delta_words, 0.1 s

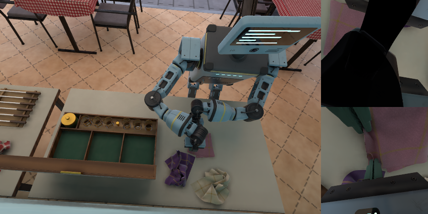R 250 1007 294, 1 100 -7, 100 -2 -5, 2. L 255 999 384, -1 90 -45, -100 1 5, 4. Base. Camera 1022, 5 86 50, 100 -6 0

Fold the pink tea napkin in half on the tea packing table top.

R right 3 up 5 near 1 tipnear 1 close 2 L right 5 up 8 away 1 tipaway 0 close 3 B500500500
